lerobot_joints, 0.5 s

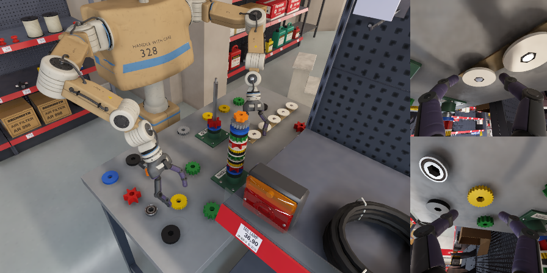R joints 96 43 -123 86 -35 -9 28, 548 -325 57, 48 13 -87, -25 97 0, 74, tips 0 -46 146, 0 45 147. L joints 90 23 -123 83 -30 -8 22, 524 142 22, 39 -31 -87, 62 78 0, 74, tips 0 46 146, 0 -45 147. Torso joints 581. Base. Camera 987 -646 754, -53 55 -65, 71 70 1
{"right_j1.pos": 95.5, "right_j2.pos": 43.2, "right_j3.pos": -122.8, "right_j4.pos": 86.2, "right_j5.pos": -34.6, "right_j6.pos": -9.1, "right_j7.pos": 27.8, "right_grip.pos": 59, "right_thumb_x.pos": 0.0, "right_thumb_y.pos": -45.8, "right_thumb_z.pos": 145.8, "right_index_x.pos": 0.0, "right_index_y.pos": 44.9, "right_index_z.pos": 146.5, "left_j1.pos": 89.9, "left_j2.pos": 23.0, "left_j3.pos": -122.6, "left_j4.pos": 83.1, "left_j5.pos": -29.7, "left_j6.pos": -8.1, "left_j7.pos": 21.5, "left_grip.pos": 59, "left_thumb_x.pos": 0.0, "left_thumb_y.pos": 45.9, "left_thumb_z.pos": 146.1, "left_index_x.pos": 0.0, "left_index_y.pos": -45.0, "left_index_z.pos": 146.8, "t1.pos": 580.5, "forward.pos": 0.0, "left.pos": 0.0, "turn_left.pos": 0.0}

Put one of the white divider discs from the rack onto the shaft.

{"right_j1.pos": 95.5, "right_j2.pos": 43.1, "right_j3.pos": -122.8, "right_j4.pos": 86.2, "right_j5.pos": -34.6, "right_j6.pos": -9.1, "right_j7.pos": 27.8, "right_grip.pos": 59, "right_thumb_x.pos": 0.0, "right_thumb_y.pos": -45.9, "right_thumb_z.pos": 145.8, "right_index_x.pos": 0.0, "right_index_y.pos": 44.9, "right_index_z.pos": 146.5, "left_j1.pos": 90.1, "left_j2.pos": 23.2, "left_j3.pos": -122.6, "left_j4.pos": 83.3, "left_j5.pos": -29.7, "left_j6.pos": -8.1, "left_j7.pos": 21.5, "left_grip.pos": 40, "left_thumb_x.pos": 0.0, "left_thumb_y.pos": 33.4, "left_thumb_z.pos": 146.1, "left_index_x.pos": 0.0, "left_index_y.pos": -32.6, "left_index_z.pos": 146.8, "t1.pos": 580.5, "forward.pos": 0.0, "left.pos": 0.0, "turn_left.pos": 0.0}
